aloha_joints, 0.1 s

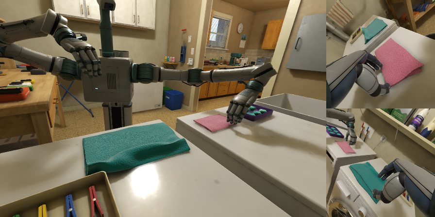R joints 126 52 91 127 88 59 -161, 389 41 203, 7 28 -96, 61 75 27, 36, tips 15 22 122, 21 73 123, 4 73 123, -13 74 120, -28 75 108. L joints 114 94 80 60 -15 -130 -42, 369 614 34, -1 1 -100, -47 88 1, 51, tips 15 -15 122, 21 -81 122, 4 -81 123, -13 -82 120, -27 -83 106. Torso joints 665. Camera 936 249 284, -93 8 -35, 6 100 5
[1.995, 1.643, 1.391, 1.047, -0.254, -2.264, -0.735, 0.55, 0.015, -0.015, 0.122, 0.021, -0.081, 0.122, 0.004, -0.081, 0.123, -0.013, -0.082, 0.120, -0.027, -0.083, 0.106, 2.191, 0.912, 1.593, 2.223, 1.540, 1.029, -2.804, 0.39, 0.015, 0.022, 0.122, 0.021, 0.073, 0.123, 0.004, 0.073, 0.123, -0.013, 0.074, 0.120, -0.028, 0.075, 0.108, 0.665]

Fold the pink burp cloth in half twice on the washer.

[2.023, 1.712, 1.442, 1.153, -0.240, -2.330, -0.624, 0.55, 0.015, -0.014, 0.122, 0.021, -0.081, 0.122, 0.004, -0.081, 0.123, -0.013, -0.081, 0.120, -0.027, -0.083, 0.106, 2.191, 0.912, 1.593, 2.224, 1.539, 1.029, -2.803, 0.39, 0.015, 0.021, 0.122, 0.021, 0.074, 0.123, 0.004, 0.073, 0.122, -0.013, 0.074, 0.120, -0.028, 0.075, 0.108, 0.665]
